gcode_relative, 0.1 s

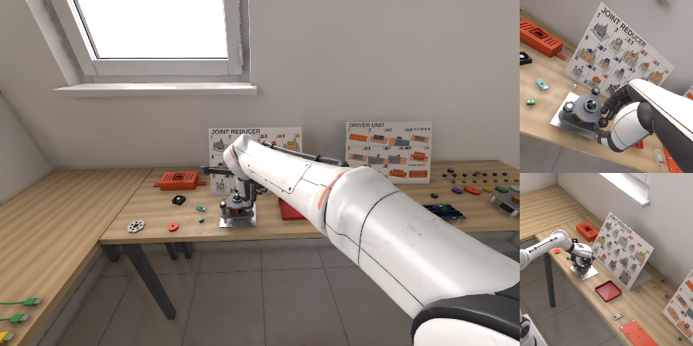R 551 165 114, 0 0 -100, 99 -15 0, 37, tips 21 39 176, 32 100 178, 9 94 178, -14 57 91, -30 55 83. Base. Camera 29 152 586, 83 -4 -56, -5 -100 0

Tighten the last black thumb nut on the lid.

G91 G1 X0.3 Y-0.5 Z-0.1 A0.0 B-0.3 C5.1 S37.6
